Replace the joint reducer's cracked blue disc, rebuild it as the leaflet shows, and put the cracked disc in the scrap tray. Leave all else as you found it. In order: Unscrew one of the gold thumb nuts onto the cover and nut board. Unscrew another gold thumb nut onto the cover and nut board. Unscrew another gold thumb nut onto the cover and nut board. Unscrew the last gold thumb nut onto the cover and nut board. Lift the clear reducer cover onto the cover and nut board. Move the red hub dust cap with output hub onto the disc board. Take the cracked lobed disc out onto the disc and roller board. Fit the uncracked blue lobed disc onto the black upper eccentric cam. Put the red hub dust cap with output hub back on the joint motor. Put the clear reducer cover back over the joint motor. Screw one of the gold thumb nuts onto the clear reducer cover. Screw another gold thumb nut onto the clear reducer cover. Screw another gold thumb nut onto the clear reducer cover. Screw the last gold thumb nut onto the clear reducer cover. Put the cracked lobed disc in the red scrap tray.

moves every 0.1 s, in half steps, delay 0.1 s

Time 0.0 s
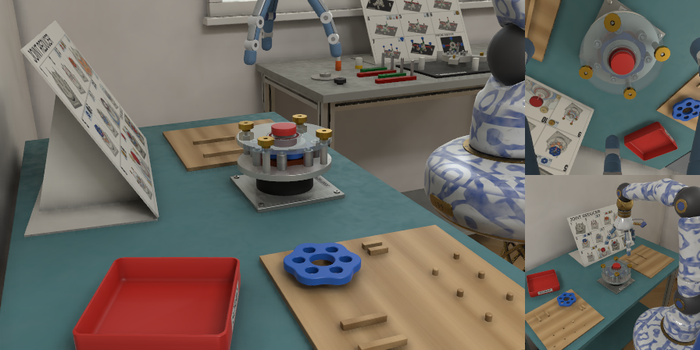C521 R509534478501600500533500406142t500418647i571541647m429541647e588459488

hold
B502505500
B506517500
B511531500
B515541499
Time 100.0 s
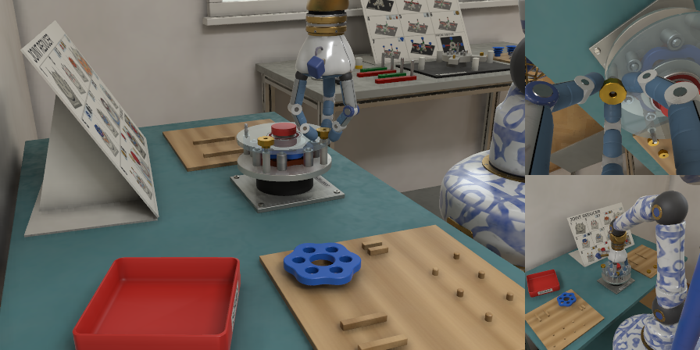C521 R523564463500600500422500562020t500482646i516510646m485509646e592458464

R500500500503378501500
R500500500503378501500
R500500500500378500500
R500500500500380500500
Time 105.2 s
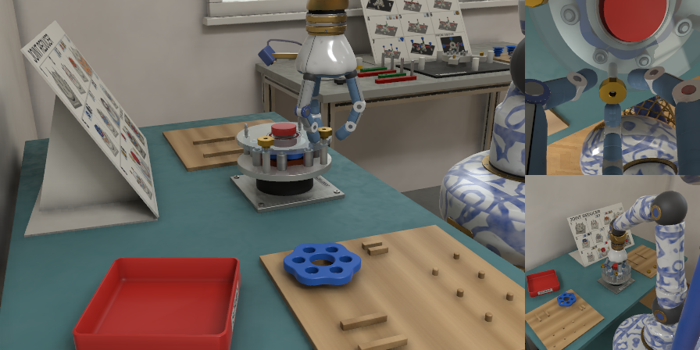C521 R523564462500600500569500573034t500475647i521513646m479513647e593458463

Rt500503500i498499500m502499500
Rt500506500i496498500m504497500
hold
Rt500506500i496497500m504497500
Rt500506500i496497500m504498500
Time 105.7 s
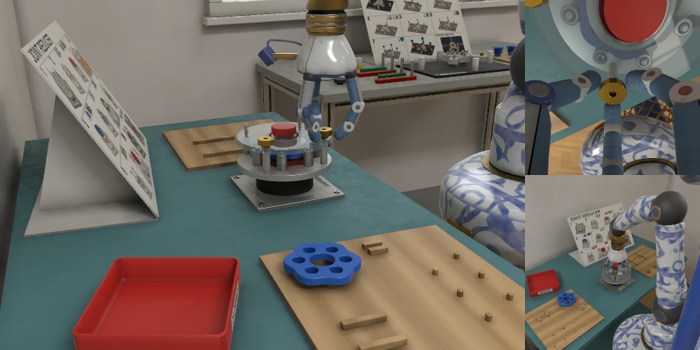C521 R523564462500600500569500573026t500480647i519511646m481510647e592458463

Rt500500499i496497500m504498500
R501500502t500503499i497498499m503499499
Rt500508496i492495495m508495495
Rt500513494i487493492m513493492
Rt500514494i485492492m515492492
R500500500500492500500
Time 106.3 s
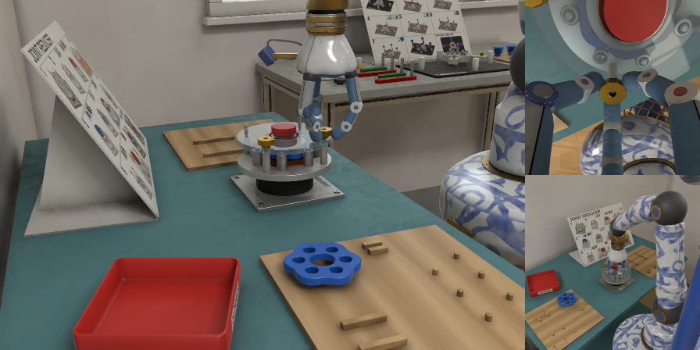C521 R523564462500600500569500573020t500482647i516509646m484508646e593458463

R501498502500454500500i486492493m514492493
R501498502500414500500
R501498502500390500500
R500498500502382499500
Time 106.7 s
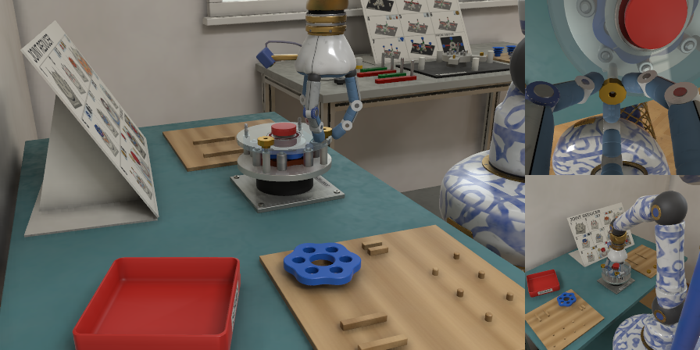C521 R523564462500600500542500591020t500482647i515510646m484508646e593458463

R500500500503380501500
R500500500500378500500t500513494i487490493
R501498502500378500500
R500498500500378500500
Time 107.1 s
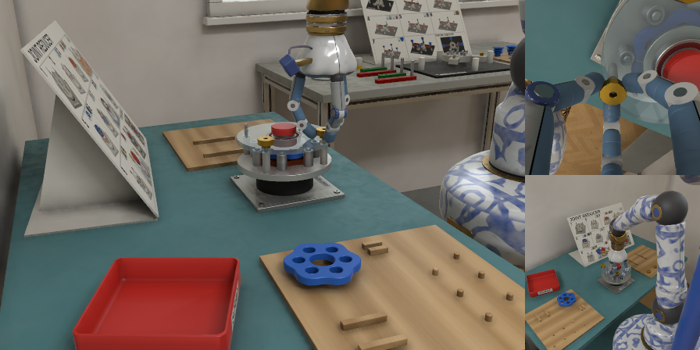C521 R523564462500600500457500590020t500483647i515510646m484508646e592458464

R500498500500378500500
R500500500502380499500
R500500500503380501500
R500498500501378502500
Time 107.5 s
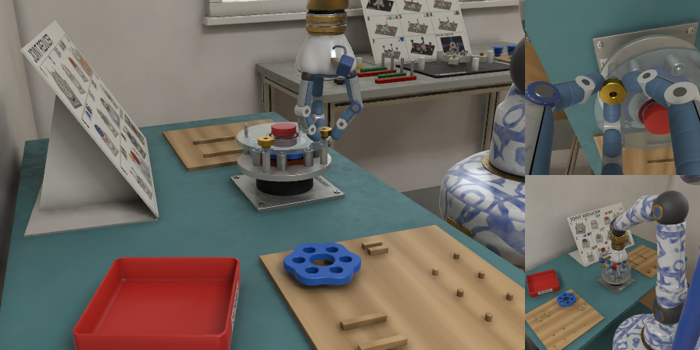C521 R523564463500600500402500522020t500483647i516510646m484508646e593458464

R500498500500380500500
R500500500502378499500
R500500500502380499500
R500498500500378500500
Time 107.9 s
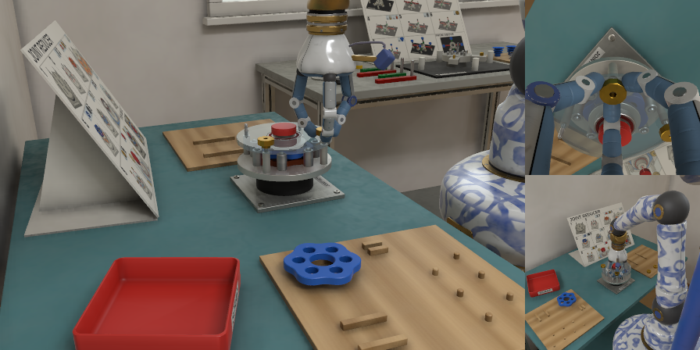C521 R523564463500600500422500437020t500483647i516510646m484508646e593458465

R500498500500378500500
R500500500501378502500
R500500500503380501500
R500498500502380499500
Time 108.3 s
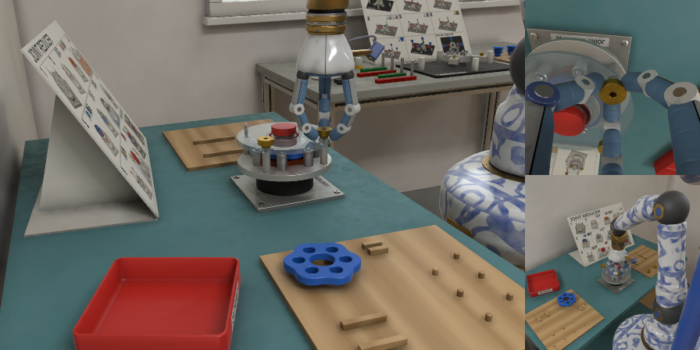C521 R523564463500600499501499400020t500483647i516509646m484508646e593458465

R500498500502380499500
R501500502500380500500
R501500502500382500500
R500498500500394500500
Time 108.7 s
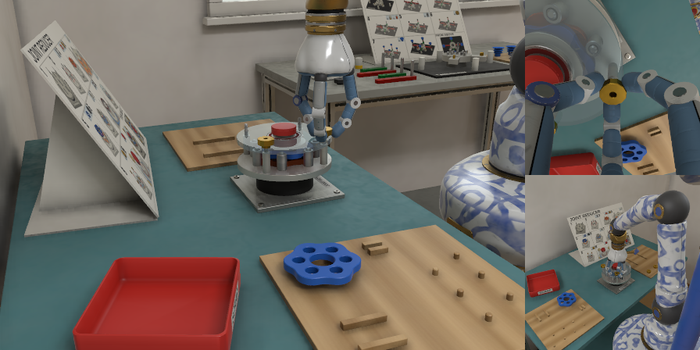C521 R523564463500600500578500438020t500483647i515510646m484508646e592458465

R501498502501434502500
hold
R501500502500496500500i488489492m516493491
hold
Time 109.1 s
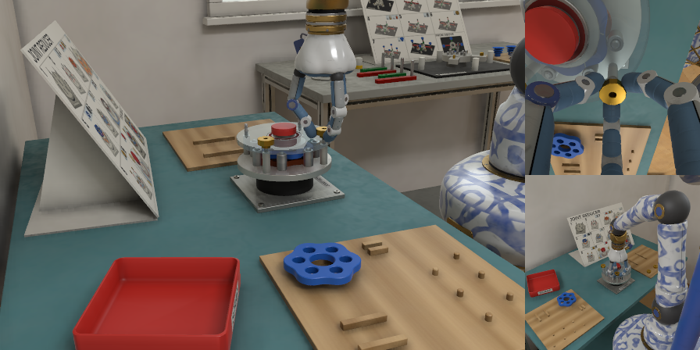C521 R523563463500600500599500484020t500483647i515509646m484508646e593458466

hold
R501498502500502500500t500510496i491492495m512494495
R501498502500504500500t500503499i497498499m504498499
R501500502500506500500t500499500i500501500m499500500
